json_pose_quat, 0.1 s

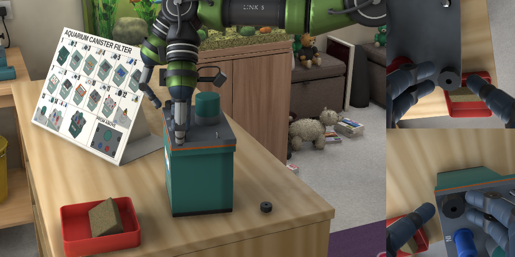R 730 -92 209, -11 5 -99, -99 -5 11, 33, tips 0 -26 145, 12 24 147, -12 25 147. L 710 84 209, 4 -12 -99, 6 99 -12, 34, tips 0 26 145, 12 -25 147, -12 -25 147. Base. Camera 736 1124 672, -5 -91 -40, -100 6 -2
{"right": {"position": [0.730, -0.092, 0.209], "rotation": [0.020, 0.723, -0.688, -0.058], "gripper": 0.033, "thumb": [0.000, -0.026, 0.145], "index": [0.012, 0.024, 0.147], "middle": [-0.012, 0.025, 0.147]}, "left": {"position": [0.710, 0.084, 0.209], "rotation": [0.023, 0.030, 0.997, -0.060], "gripper": 0.034, "thumb": [0.000, 0.026, 0.145], "index": [0.012, -0.025, 0.147], "middle": [-0.012, -0.025, 0.147]}, "base": [0.000, 0.000, 0.000]}

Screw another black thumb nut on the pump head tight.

{"right": {"rotation": [0.020, 0.723, -0.688, -0.059], "thumb": [0.000, -0.026, 0.146], "index": [0.012, 0.025, 0.147], "middle": [-0.012, 0.024, 0.146]}, "left": {"position": [0.711, 0.084, 0.210], "rotation": [0.023, 0.030, 0.998, -0.059]}}
